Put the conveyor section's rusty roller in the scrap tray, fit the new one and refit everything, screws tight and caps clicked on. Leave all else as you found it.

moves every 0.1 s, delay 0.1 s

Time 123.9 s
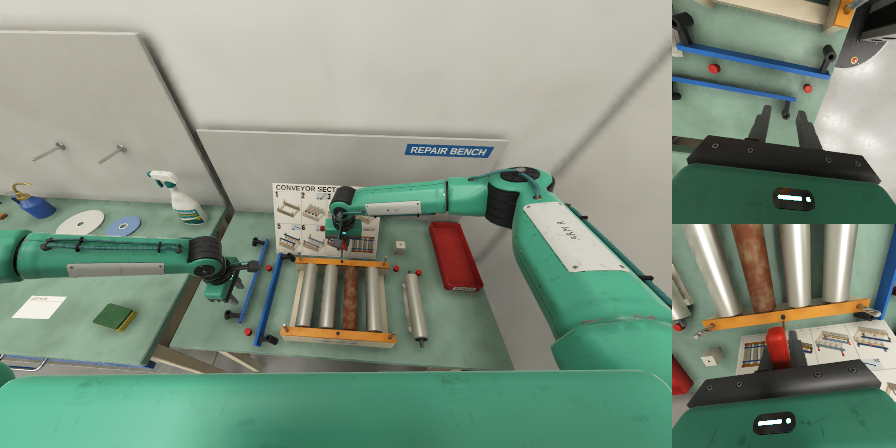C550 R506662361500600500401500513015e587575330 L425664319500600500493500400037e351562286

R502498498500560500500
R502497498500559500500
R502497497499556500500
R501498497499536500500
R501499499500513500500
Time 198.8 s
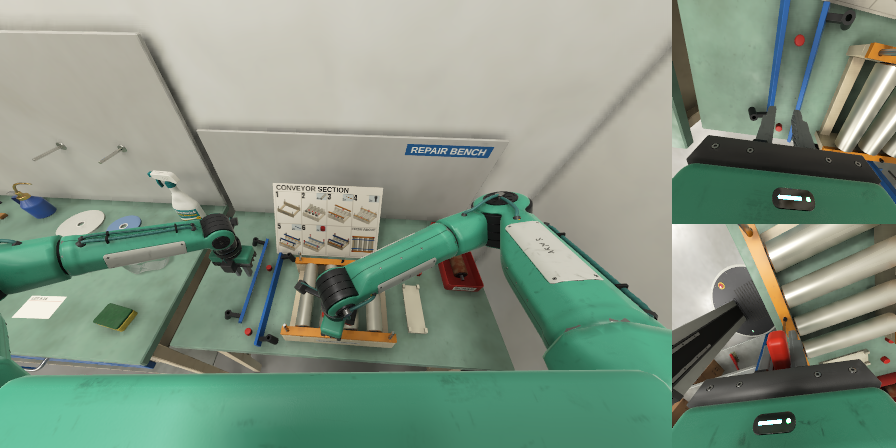C550 R500661297501600500526499597015e586587327 L426664337500600500600500493024e354577287

hold
R501499499500500500500
hold
hold
hold
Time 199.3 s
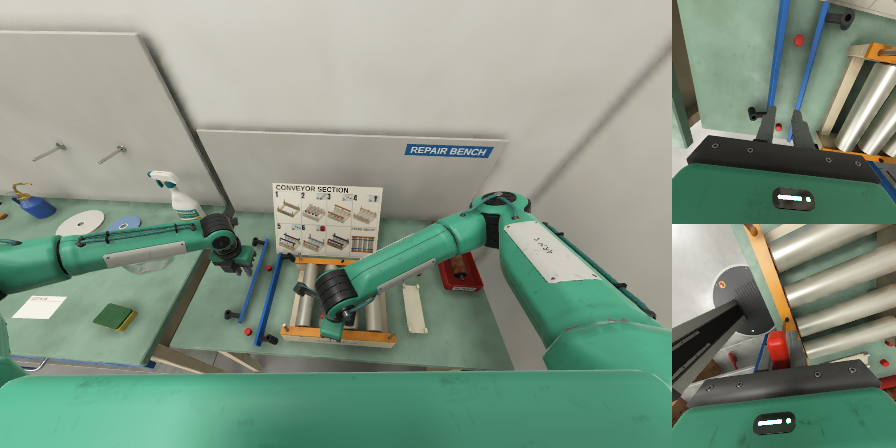C550 R499661296500600500525500597015e585588327 L425664337500600500600500493024e354577287

hold
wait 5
R502499499 L503498499
R503499499
hold
hold
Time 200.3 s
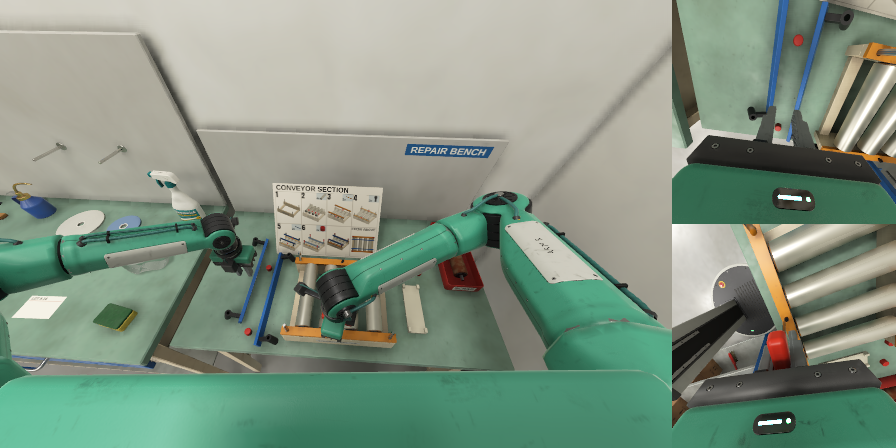C550 R500661297500600500525500597015e585587327 L426664337500600500600500493024e354577287

hold
R505507500
R508513502
R507512501
R503507500
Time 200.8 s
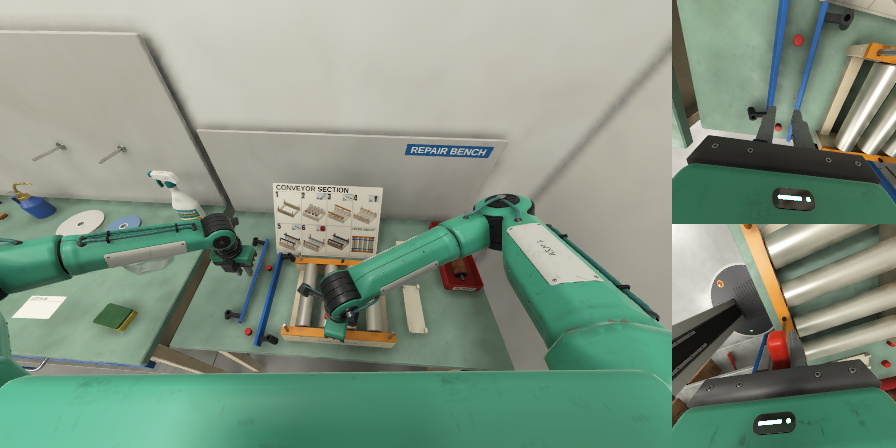C550 R502664297500600500525500597015e587589326 L426664337500600500600500493024e354577287

R501505499
R500505499
R501506499
R501506499
R502504499
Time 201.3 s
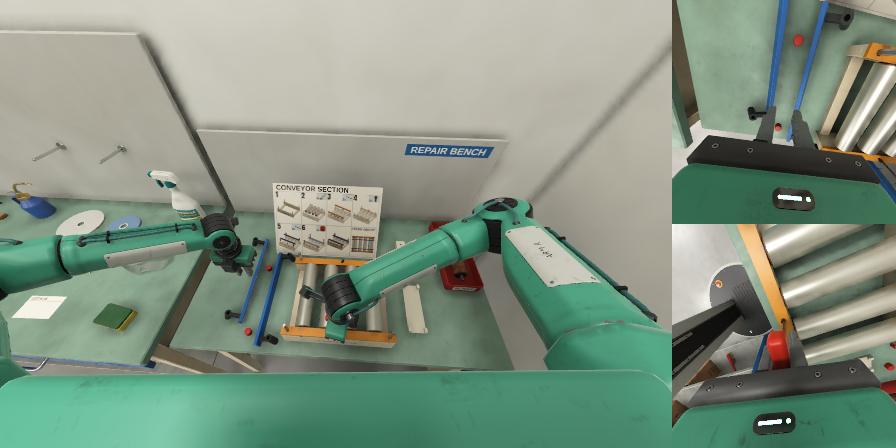C550 R502668297500600500525500597015e587590325 L426664337500600500600500493024e354577287

R502502499
hold
hold
R501501499500523499500
R500501498500546500500
R500501498500556500500
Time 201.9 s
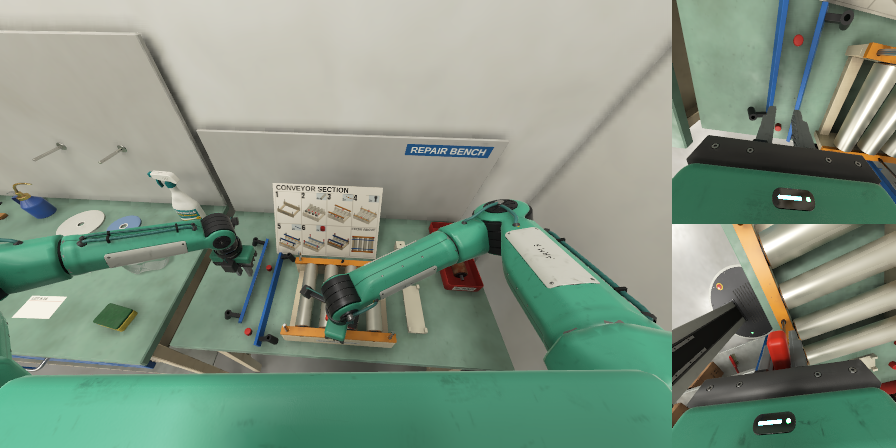C550 R502668297500600500536500593015e588592325 L426664337500600500600500493024e354577288

R500501499500557501500
R500501500500557501500
R500501500500557500500
R500501500500557500500
R501501501500558501500
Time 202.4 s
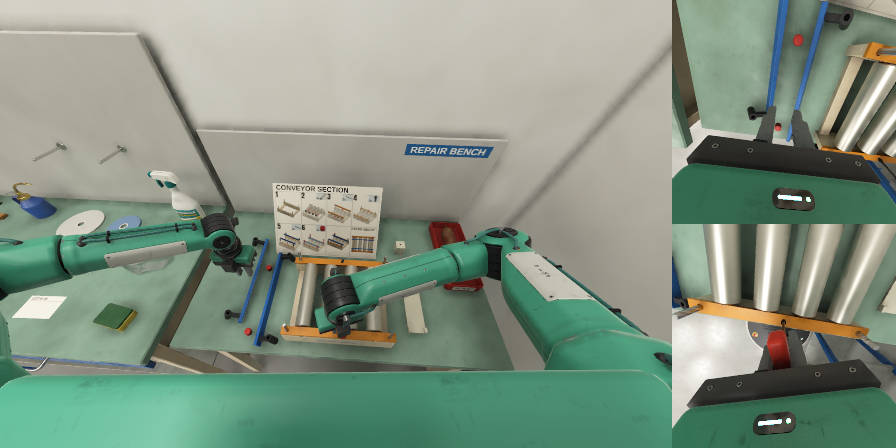C550 R501668297500600500598500518015e591606317 L426664338500600500600500493024e354577288

R501500501501557501500
R501500501501557500500e503529477
R501500501500557500500
R501501501500557500500
R502501500501557500500e500516485
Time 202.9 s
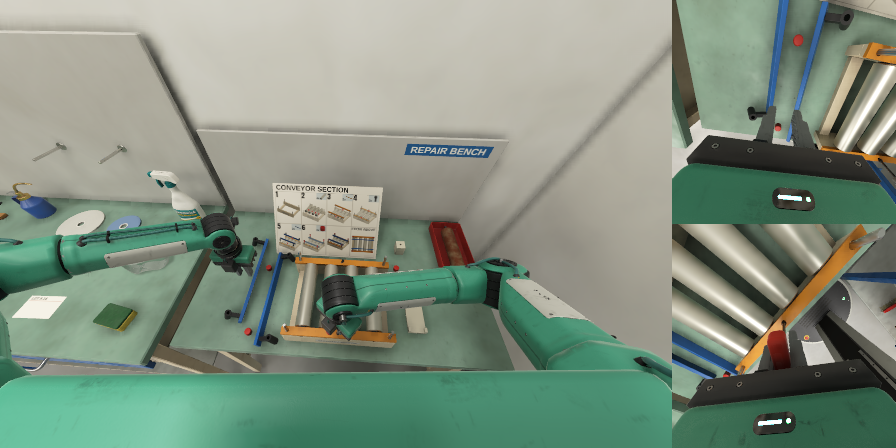C550 R501668298500600500565500424015e593621305 L426664338500600500600500493024e354577288

R502501500501556500500e501505494
R502501500500556500500e501502497
R502501500500557500500e500502497
R502501500501557500500e500500500
R502501500501557500500e501499501
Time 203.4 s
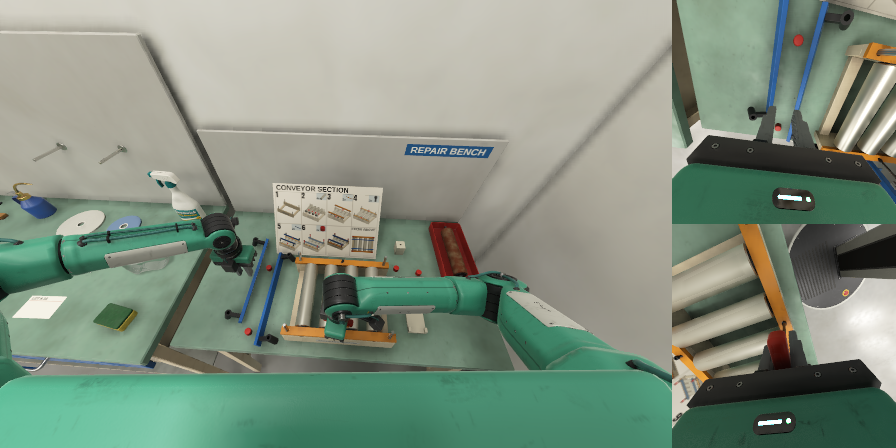C550 R501668298500600499468499405015e593626301 L426664338500600500600500493024e354577288

R502501500500557500500e500502499
R502500500500556500500e500500500 L501499499
R502500500500556499500e500498502
R502501500500556499500e500497502
R502501499501557499500e499499501
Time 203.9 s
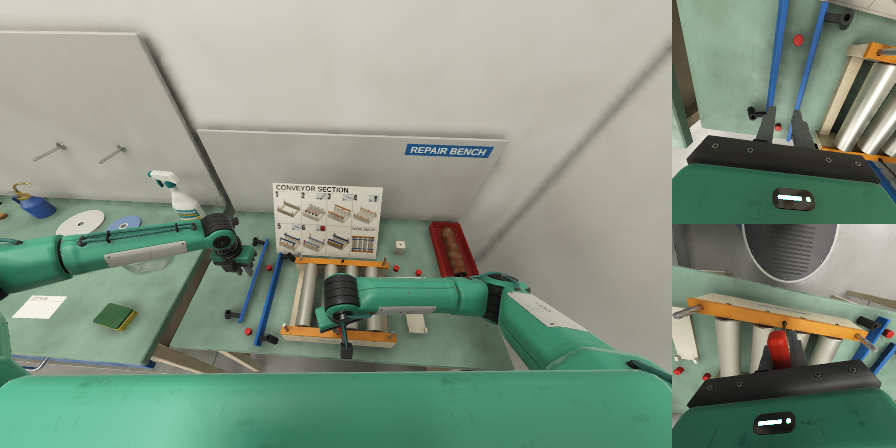C550 R501668298500600499402499480015e593626300 L426664338500600500600500493024e354577288

R502501499501557499500e499502499
R501500499500556500500e499503498
R501500500500552500500
R502496500
R502492499501498500500
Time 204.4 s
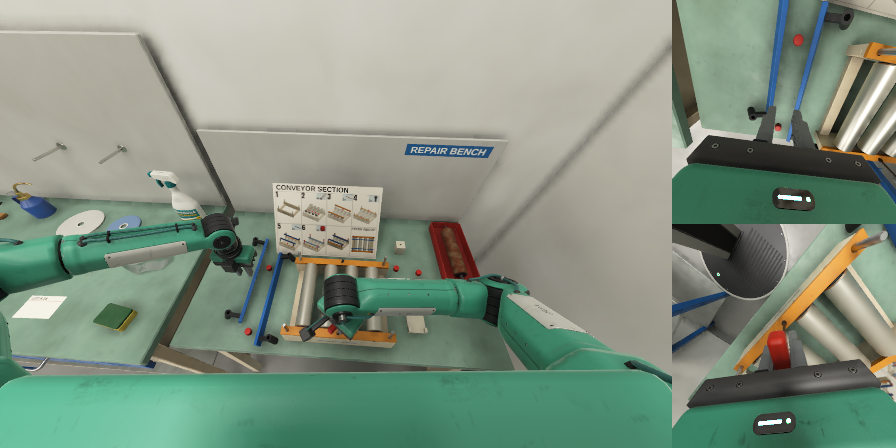C550 R501668298500600500432500573015e593628298 L426664337500600500600500493024e354577288

R501491499501469500500e500480520
R500493498500450499500
R500495499500441499500
R501497498500440500500
R501497498500440500500
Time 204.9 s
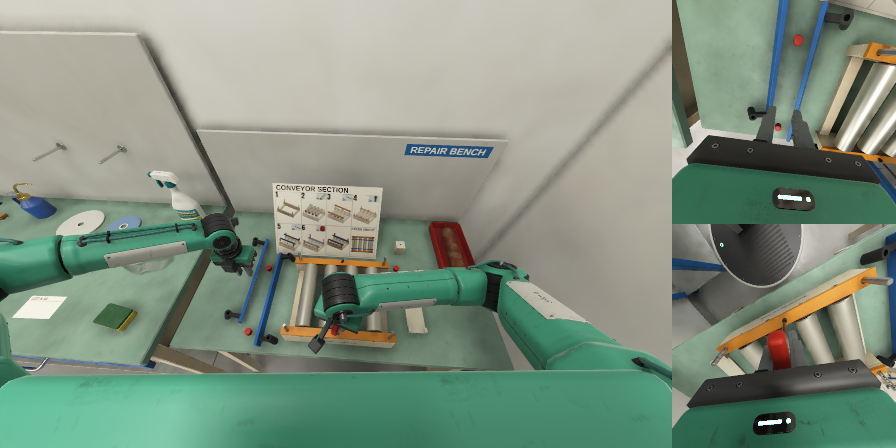C550 R501666298501600501403501526015e592619307 L426664337500600500600500493024e354577288

R501497498499440500500
R501497498499441500500
R501497499500440500500
R501497499500440500500e496476515
R501497499500440500500
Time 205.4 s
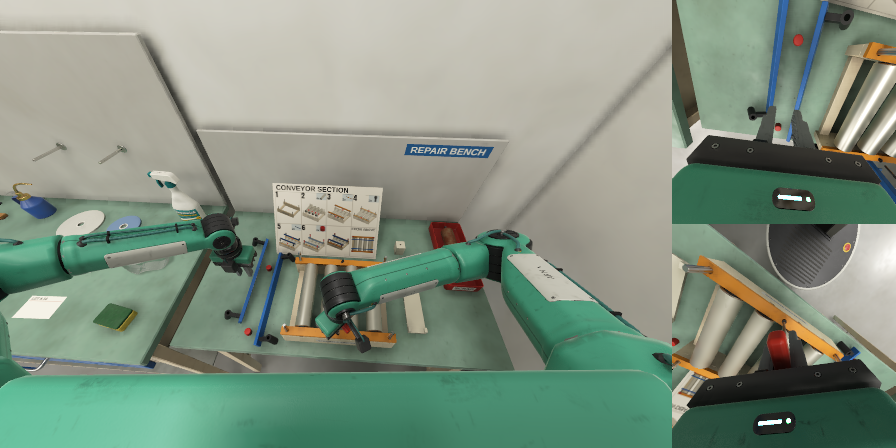C550 R501664297500600500433500425015e591604318 L426664337500600500600500493024e354577288

R501498498500441500500
R500497498500440500500
R500497499500440500500
R500497499500440500500
R500498498500440500500e489469513
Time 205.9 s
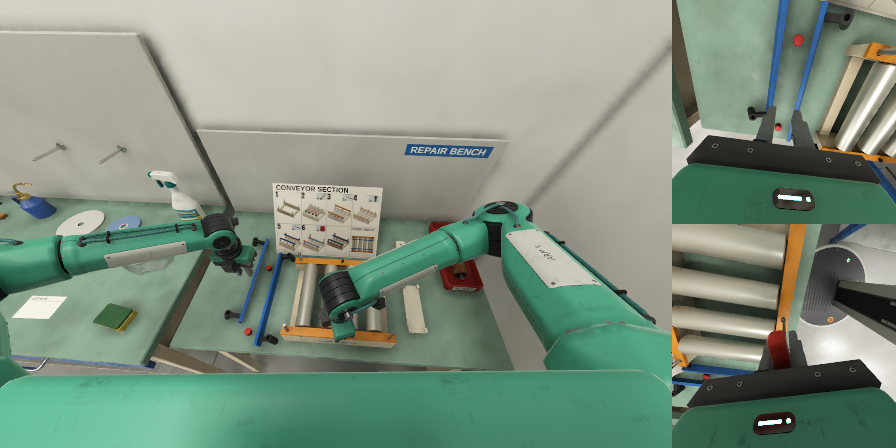C550 R501663297500600501537500407015e587591325 L426664337500600500600500493024e354577287

R501497498500441500500
R501497499500440500500
R501497499500440499500
R500497498500440499500
R500497498500441500500
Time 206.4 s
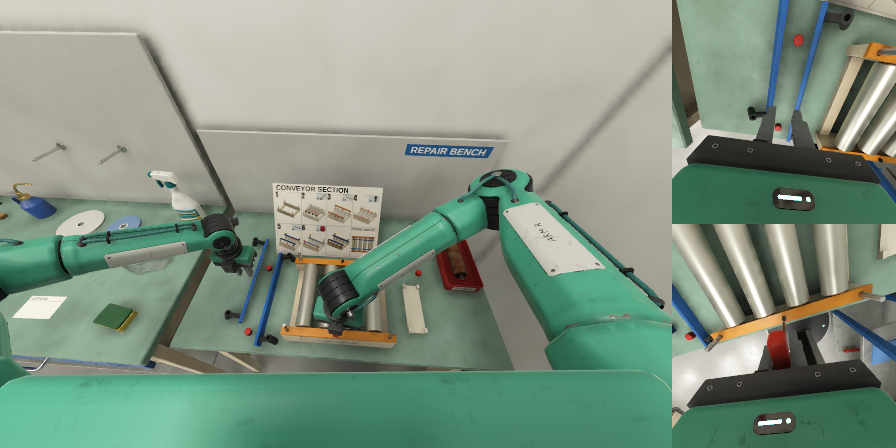C550 R501663297500600500600500491015e580575331 L426664337500600500600500493024e354577287

R500498498500440500500e482470506
R501498498500441500500
R501497497500440499500
R501497497500445500500
R501498498500465500500
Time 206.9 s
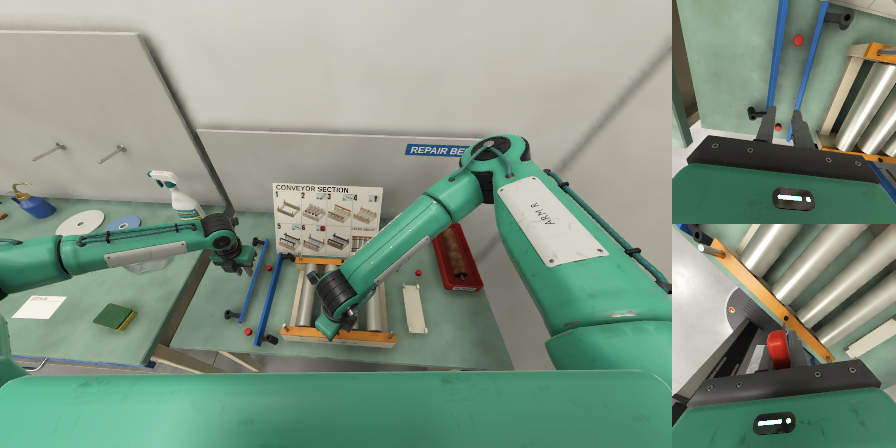C550 R500661296500600500554500584015e571560334 L426664337500600500600500493024e354577287

R501499499500487500500
hold
hold
hold
hold
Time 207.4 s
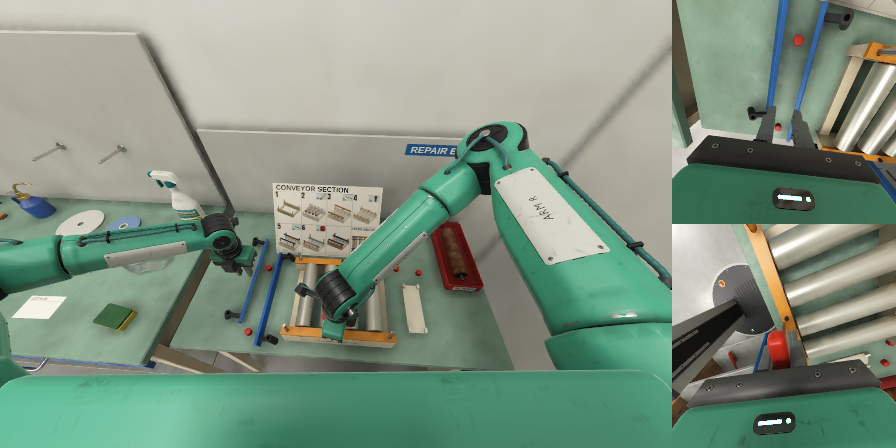C550 R500661296500600500525500597015e568556334 L426664337500600500600500493024e354577287

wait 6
R504505501
R505511502
R504511502
R502507501
R501505499
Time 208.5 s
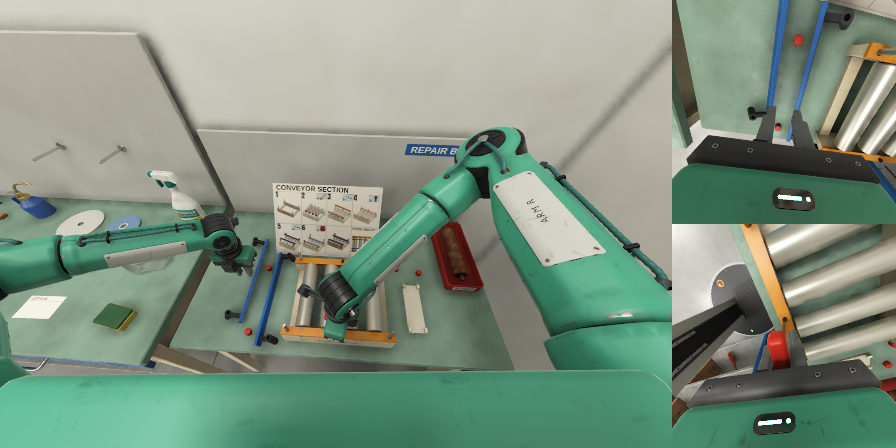C550 R501665297500600500525500597015e569559334 L426664337500600500600500493024e354577287

R501505498
R501506498
R501507499
hold
hold
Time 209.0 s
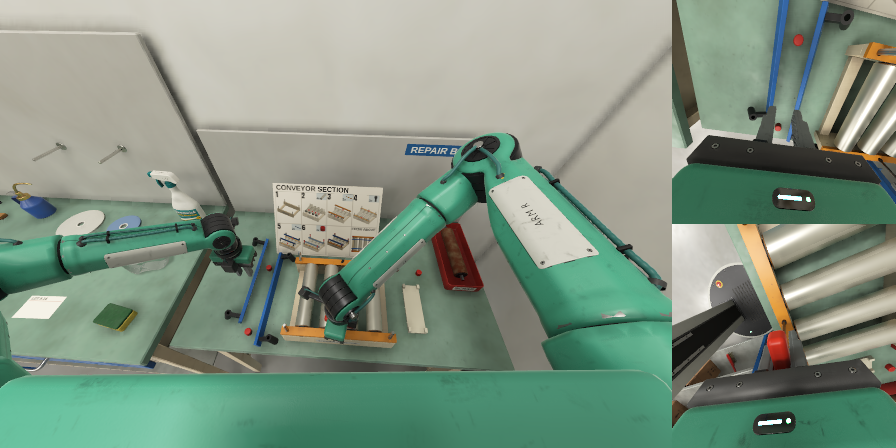C550 R501668298500600500525500597015e569561334 L426664337500600500600500493024e354577287

R502500499500519500500
R501500499500539500500
R501500499499548500500
R501500499499549500500
R501500499500549500500e515522495
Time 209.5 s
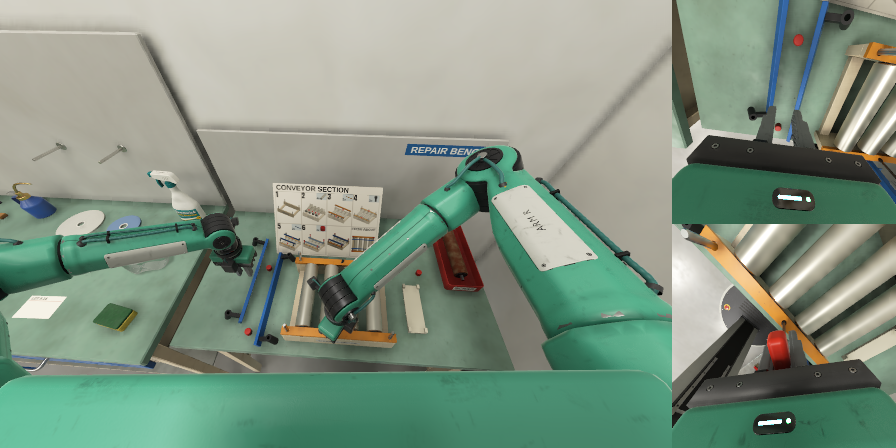C550 R501668298500600500565500576015e574568333 L426664337500600500600500493024e354577287

R501499499500545500500
R501495499500523500500
R501491499500497500500
R500488499500473500500
R500489498500458500500
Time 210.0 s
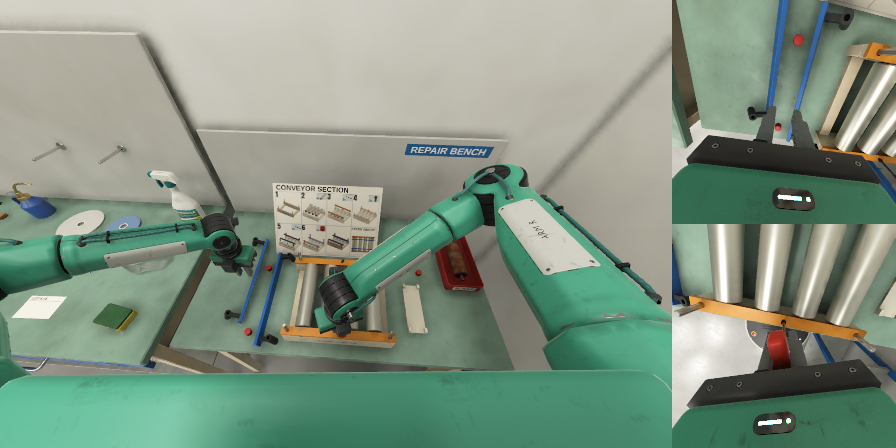C550 R501667298500600500594500534015e578574332 L426664337500600500600500493024e354577287

R499490498500452500500
R499492497500451500500
R500492497500450500500e481470503
R500492498500454500500
R500494499500471500500
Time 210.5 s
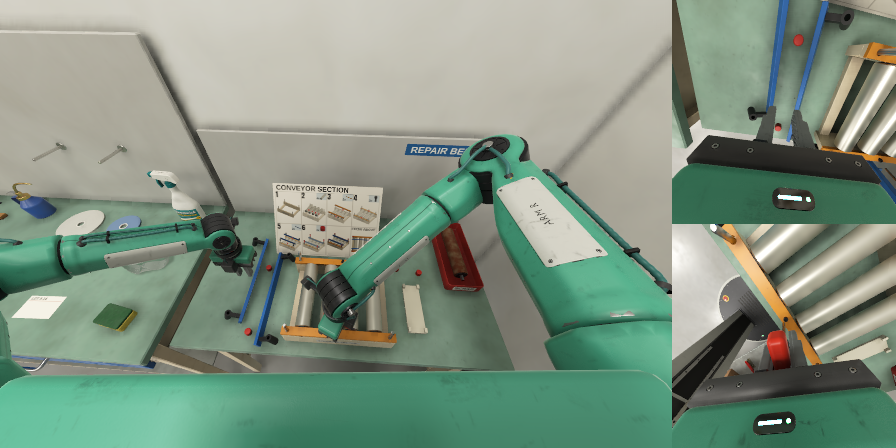C550 R500662297500600500537500593015e570560334 L426664337500600500600500493024e354577287

R501498498500490500500
hold
hold
hold
R501499499
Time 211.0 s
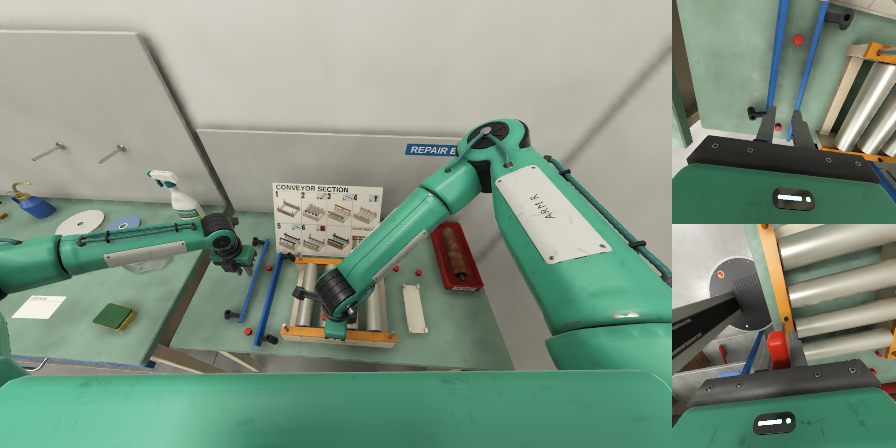C550 R500661297500600500512500599015e568555334 L426664337500600500600500493024e354577287

hold
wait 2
R503506501
R505513502
R504513501
R503508500
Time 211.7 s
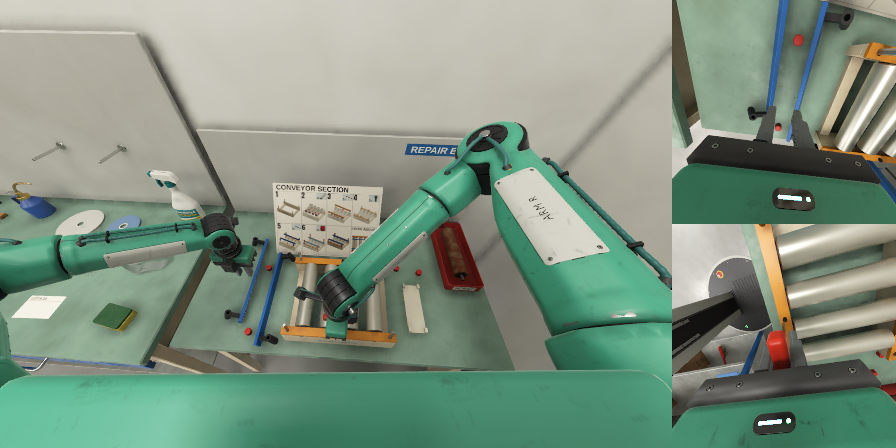C550 R501663298500600500512500599015e569557334 L426664337500600500600500493024e354577287

R501505499501499500500
R501505499
R501506498500500500500
R501506499
R501504499
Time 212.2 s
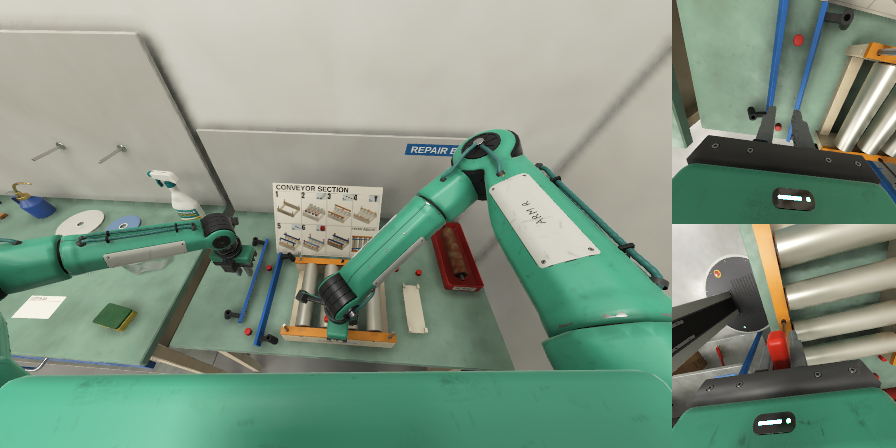C550 R501667298500600500512500599015e568560334 L426664337500600500600500493024e354577287

hold
hold
R501501499500523500500
R501500499500546500500
R501500499500556501500
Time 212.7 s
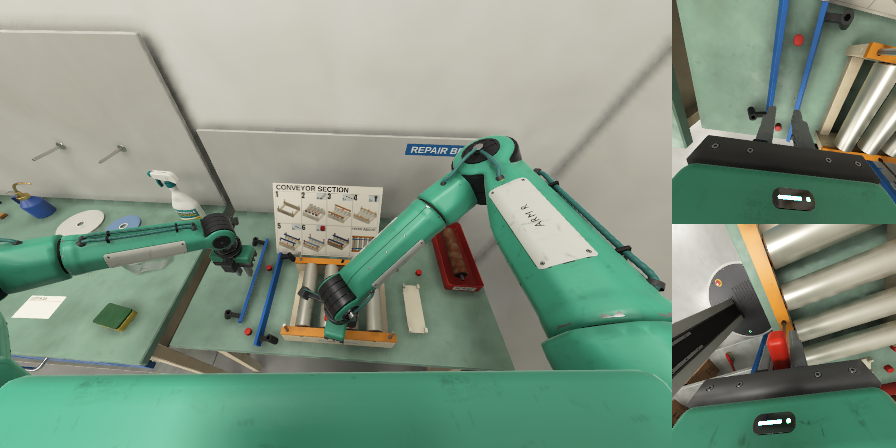C550 R501668298501600500533500594015e569562334 L426664337500600500600500493024e354577288

R501500499500556501500
R501500499500557500500
R500500499500557500500
R500500499500557500500
R500500500500556501500
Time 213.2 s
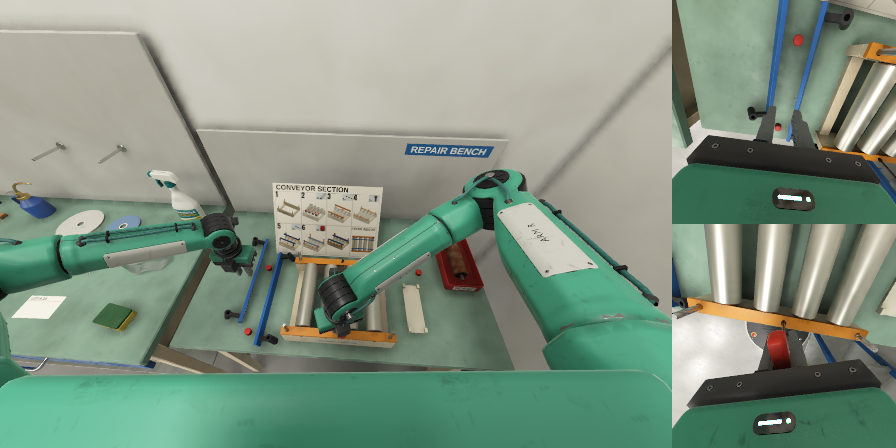C550 R501668297501600500598499519015e579577331 L426664337500600500600500493024e354577287

R501500500500556501500e515523490
R501500500500557501500
R501500500500556500500
R501500500500557500500
R501500500501556500500
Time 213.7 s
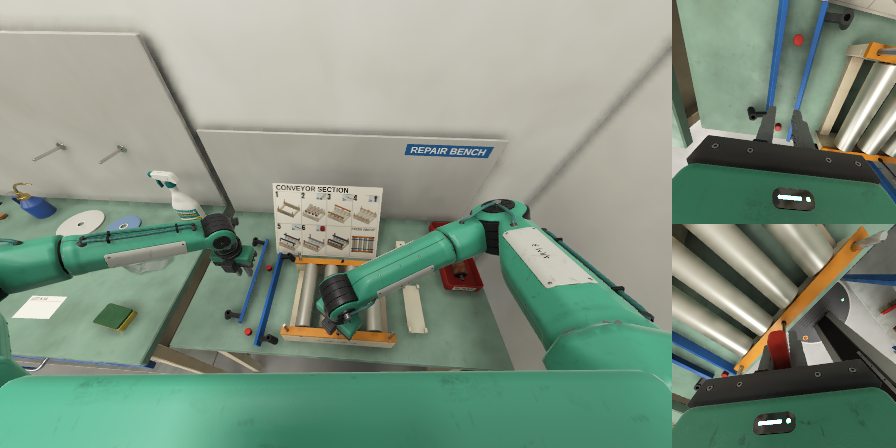C550 R501669298500600499566499425015e586591325 L426664337500600500600500493024e354577288

R501500500501556500500
R501500499500556500500
R501500499500556501500
R501500499501556501500
R501499499501556500500
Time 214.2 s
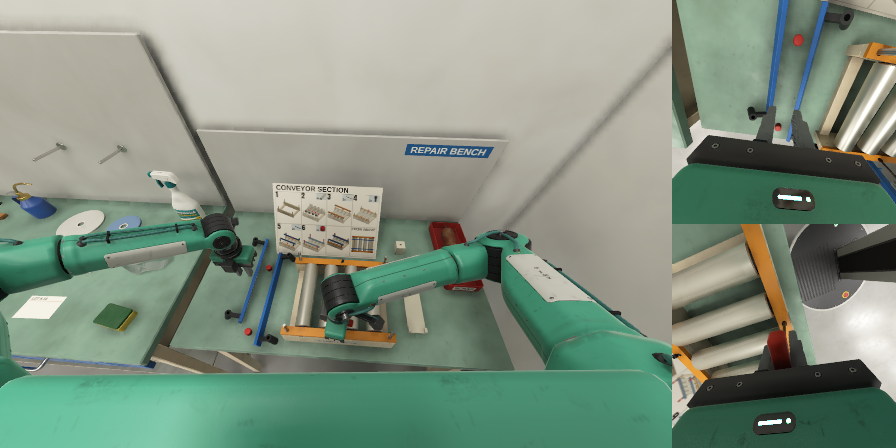C550 R501669298500600500469500405015e591606317 L426664337500600500600500493024e354577288

R500499499500556500500e503524482
R500500499500556500500
R500500499500557501500
R501500499501557501500
R500500499501557500500e499523479
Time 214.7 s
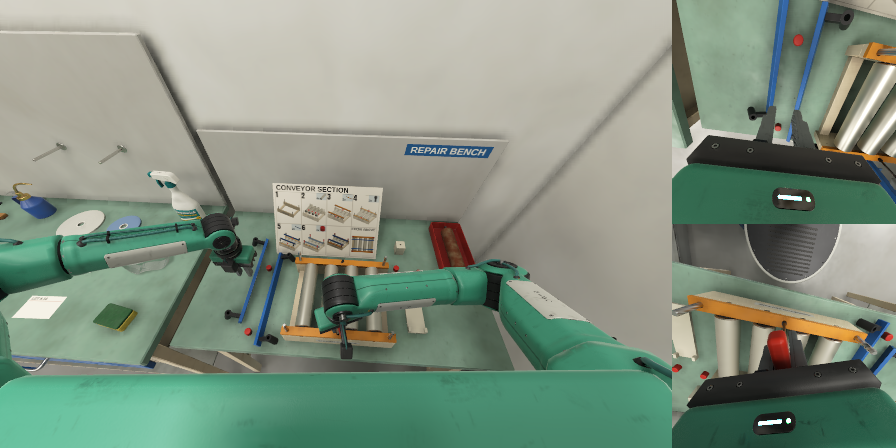C550 R501669298500600500402500478015e593620306 L426664337500600500600500493024e354577288

R500500499500556500500e498510492
R500500499500555500500e499501499
R500499499500551501500
R500495499
R500491499500499501500e500495506
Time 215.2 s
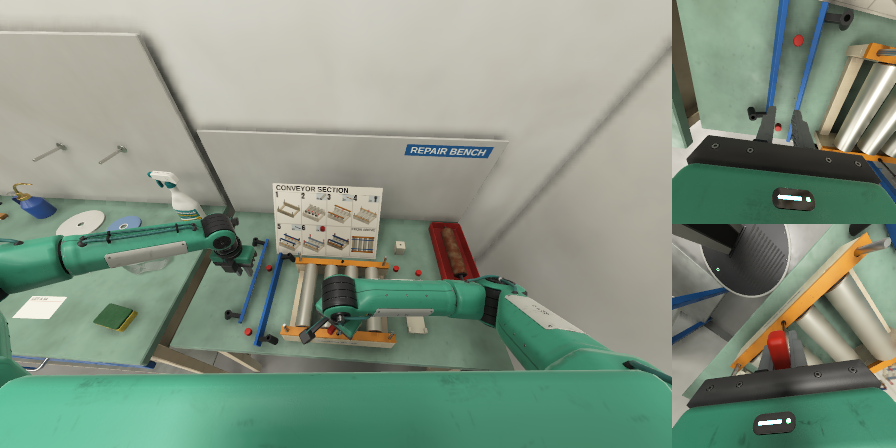C550 R501669297501600500426500567015e592627299 L426664337500600500600500493024e354577287

R500491499500470500500
R501494498500450500500
R502496498500442500500
R502496498500440500500
R501497498500440500500
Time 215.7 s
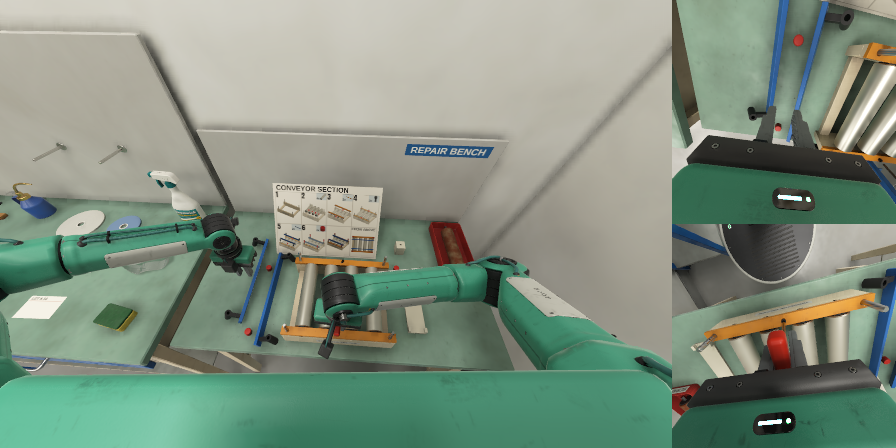C550 R501666297500600500400500502015e592619307 L426664337500600500600500493024e354577287

R501497499500440500500
R501497499500440500500
R501497499500441500500
R501497499500440500500e496475515
R501497499500440500500
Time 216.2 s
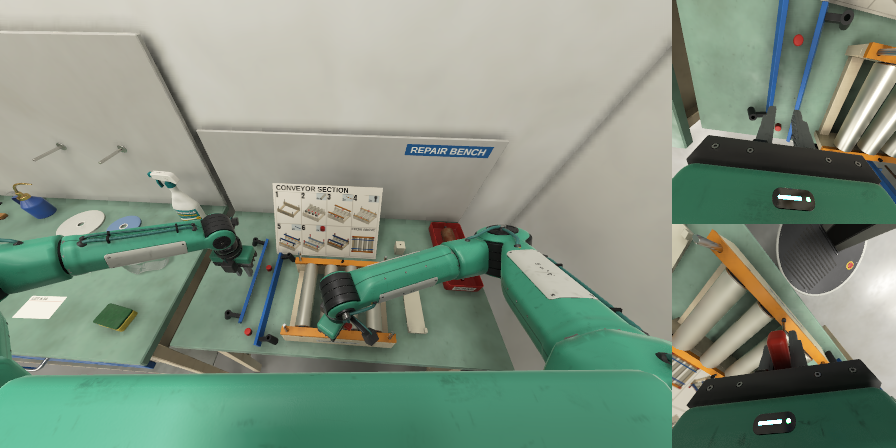C550 R501664297500600501453501412015e591604318 L426664337500600500600500493024e354577287

R501497499500440500500
R501497499500440500500
R500497500500440500500
R500497499500440500500
R500497499500441500500
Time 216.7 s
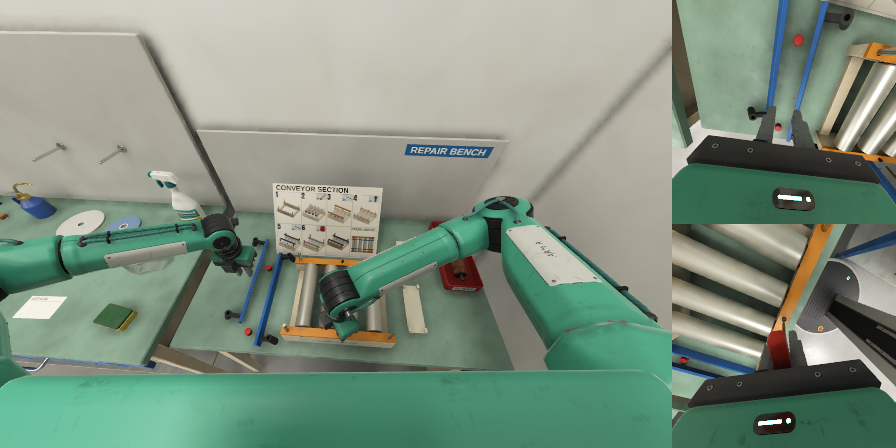C550 R501663298500600500558500418015e587590326 L426664337500600500600500493024e354577287

R501497499500441500500
R500497499500440500500e486468511
R500498498500440499500
R500498498500440499500
R500497498500440500500
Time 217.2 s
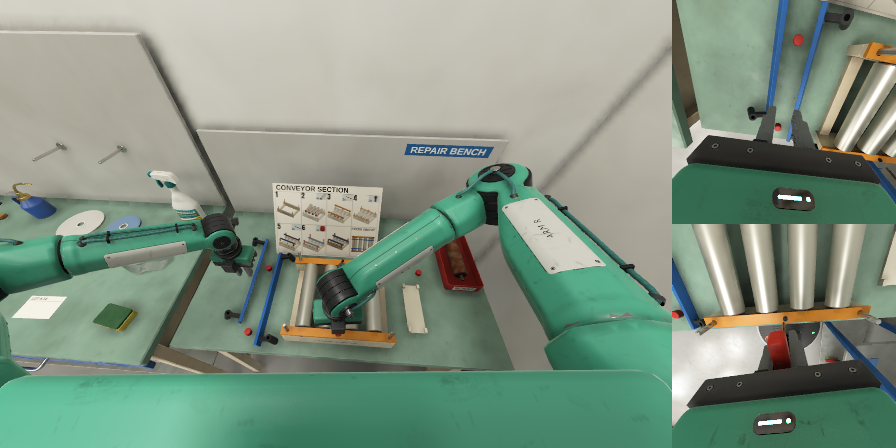C550 R500662297500600500599500515015e579574332 L426664337500600500600500493024e354577287

R501497498500440500500
R501497498500440500500
R500497498500441500500
R500497498500445500500e481472502
R501498498500465500500
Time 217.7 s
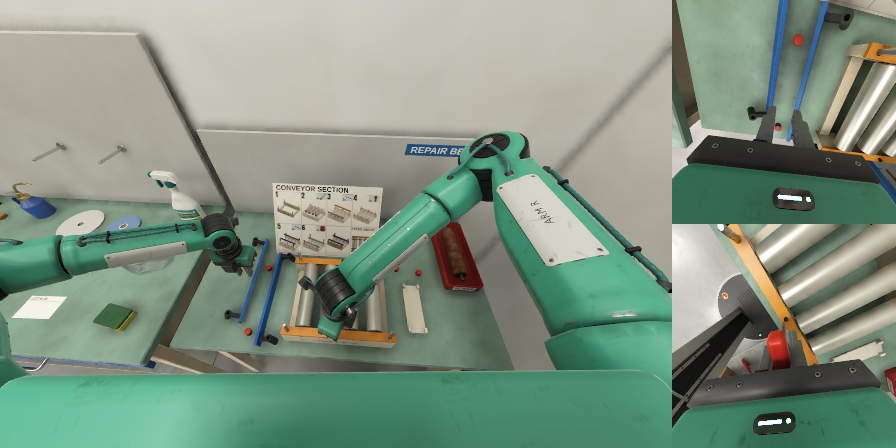C550 R500661297500600500532500595015e571560334 L426664337500600500600500493024e354577287

hold
hold
hold
hold
hold
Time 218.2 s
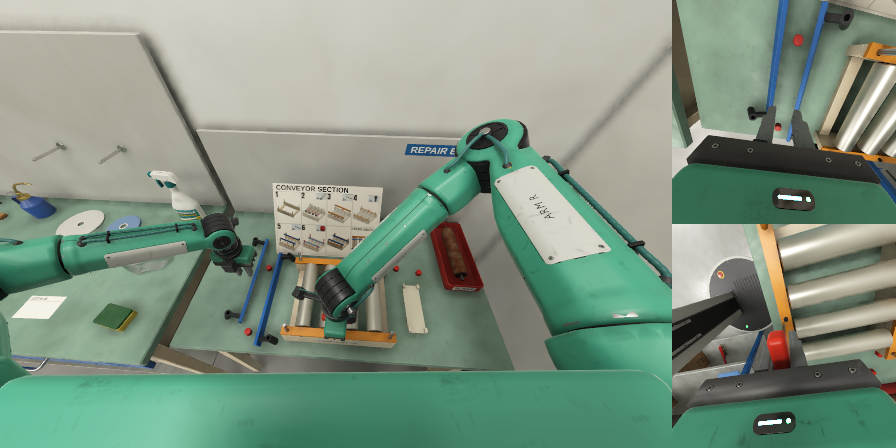C550 R500661297500600500512500599015e568555334 L426664337500600500600500493024e354577287

hold
hold
hold
R504507501
R506513502
R505513501
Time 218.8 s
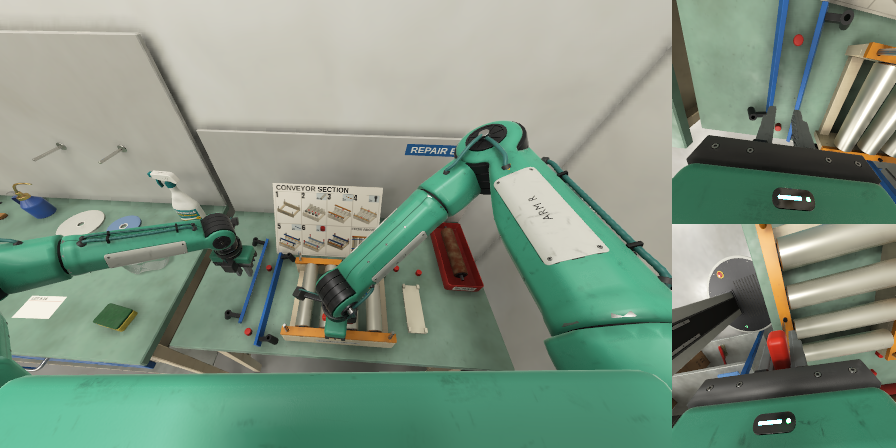C550 R501663298500600500512500599015e568556334 L426664337500600500600500493024e354577288

R502508500
R501505499501499500500
R501504498
R501505498500500500500
R501507499
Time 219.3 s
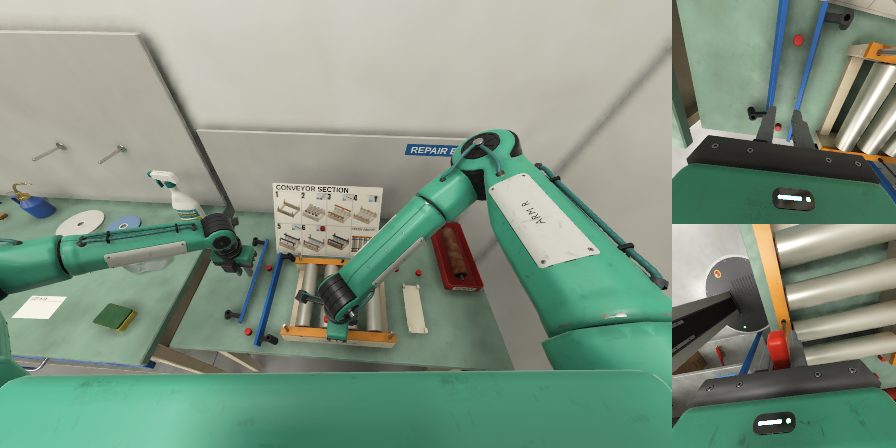C550 R501667298500600500511500599015e568560334 L426664337500600500600500493024e354577287

hold
hold
hold
R501501499500523500500
R501500499500546500500
R501500499500556501500
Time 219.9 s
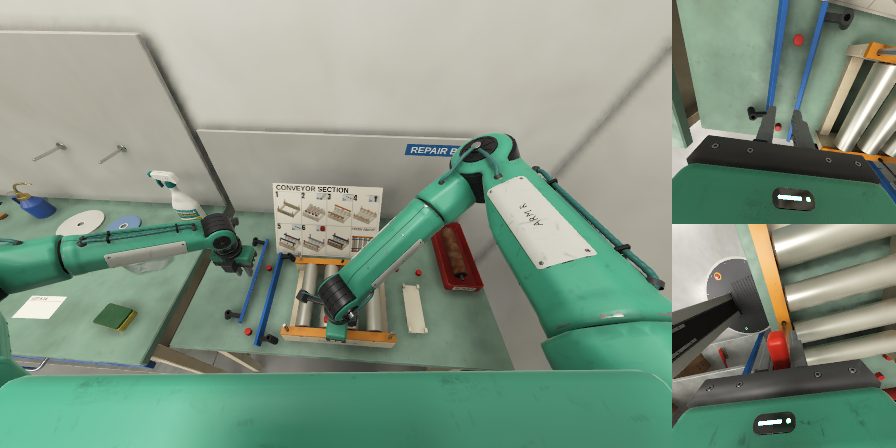C550 R501669298500600500523500597015e569563334 L426664337500600500600500493024e354577288

R501500499500557501500
R501500500500557500500
R500500500500556500500
R500500500500557500500
R501500500500557501500
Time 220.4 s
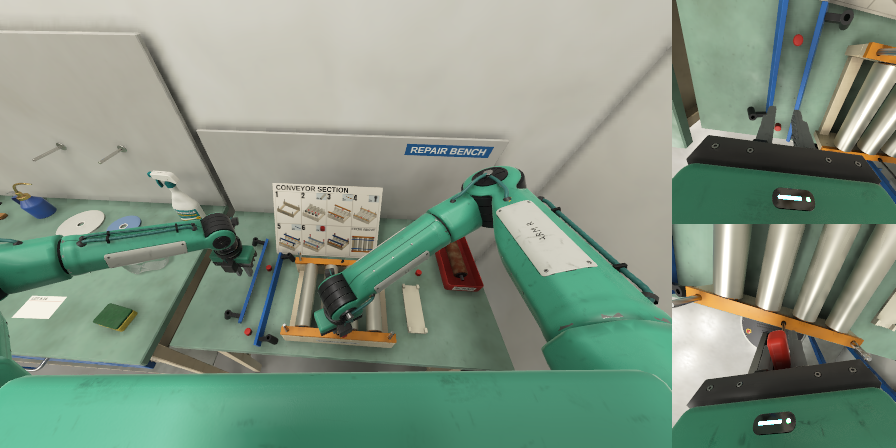C550 R501669298501600500595499530015e579577331 L426664337500600500600500493024e354577287

R501500500501557501500e516525490
R501500500501557501500
R501500500500557500500
R501500500500557501500
R501500500501557501500
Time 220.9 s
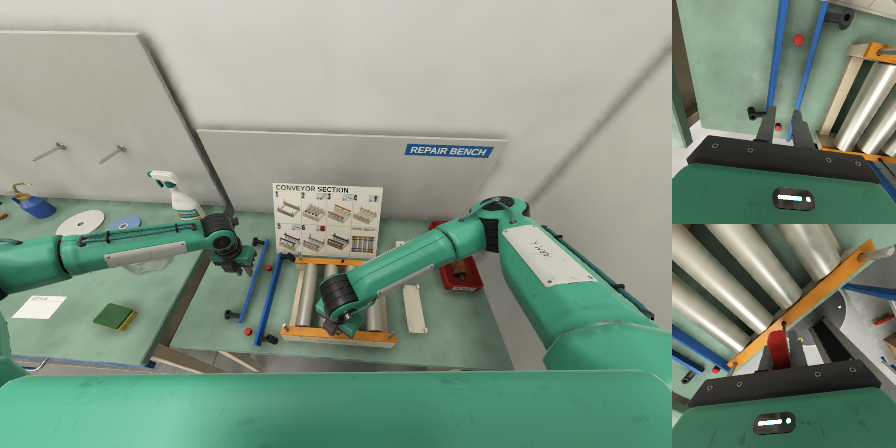C550 R501669298501600500574499433015e586592325 L426664337500600500600500493024e354577288

R501500499501556501500
R501500499500557501500
R501500499500556501500e508524484
R500500499500556500500
R500500499500557500500
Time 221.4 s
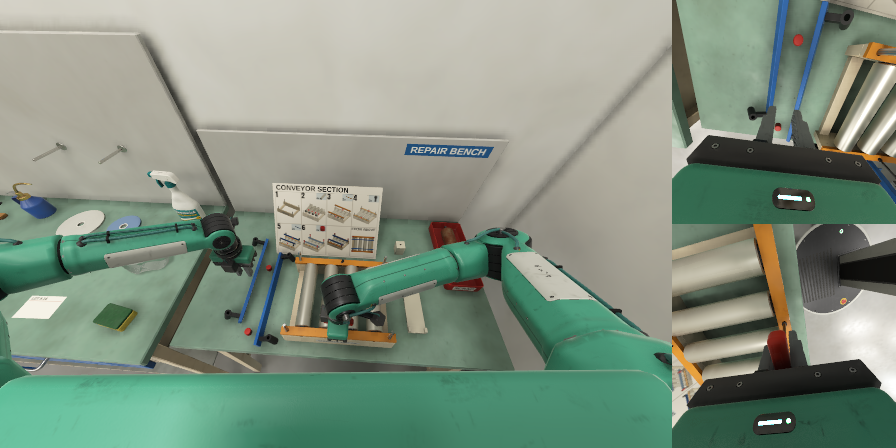C550 R501669298500600500480500402015e591606317 L426664337500600500600500493024e354577288

R500500499500557501500
R501500499501556501500
R500500499501556501500
R500500499500557500500
R499500499500556500500e498522480
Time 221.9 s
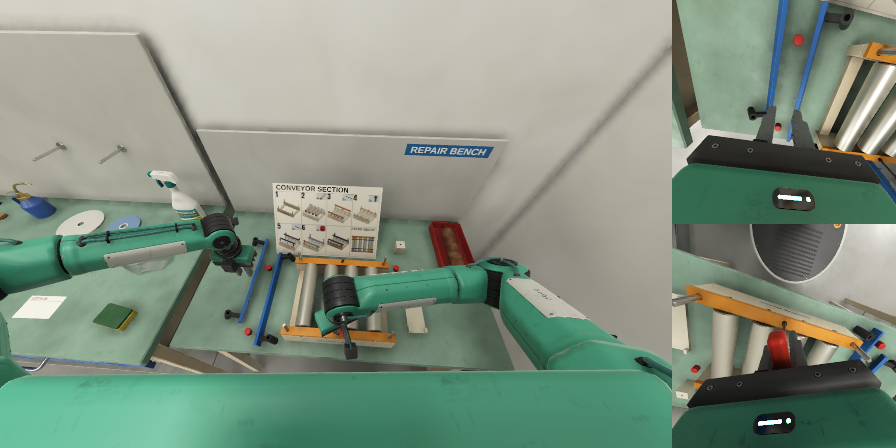C550 R501669297500600500405500468015e593621305 L426664337500600500600500493024e354577288

R499500499500556501500e499509491
R499500500500557501500e499502498
R499499500500551501500
R500495499
R500491499500498501500
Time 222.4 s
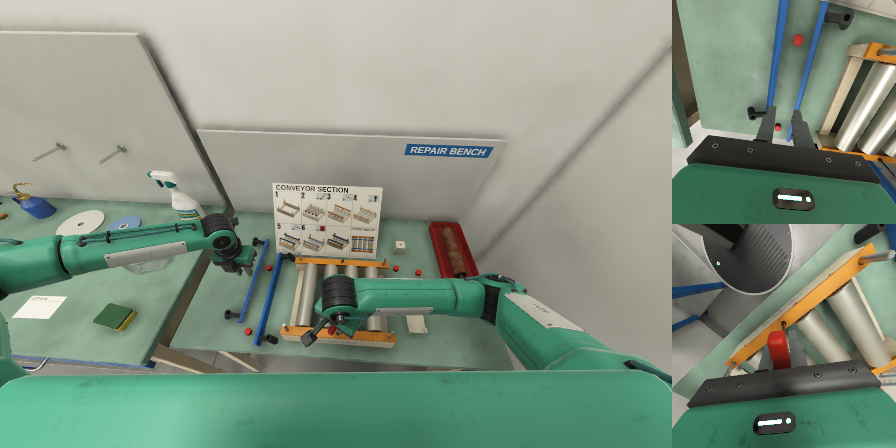C550 R501669298501600500422501563015e592628299 L426664337500600500600500493024e354577288

R500491498500469501500e501487513
R502494498500450500500
R502496499500442500500
R502496499500440500500
R502497498500440500500
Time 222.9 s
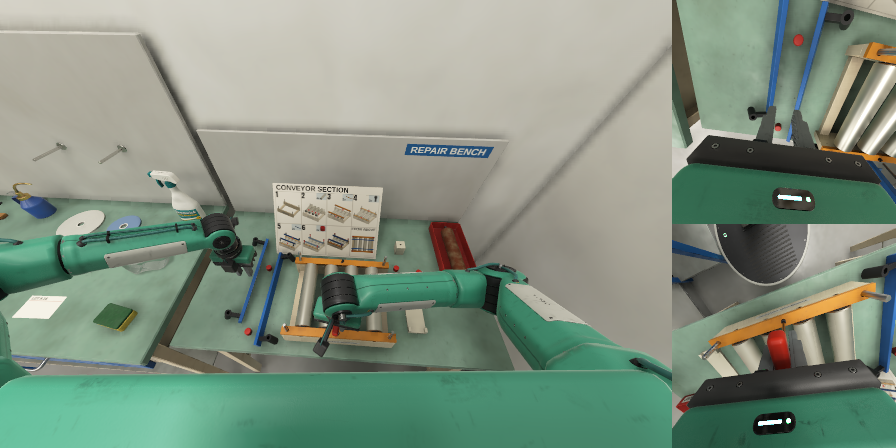C550 R501666297500600500401500513015e592621306 L426664337500600500600500493024e354577288

R502497498500441500500
R501497499500441500500
R501497499500440500500e496467522
R501497500500441500500
R501497500500440500500
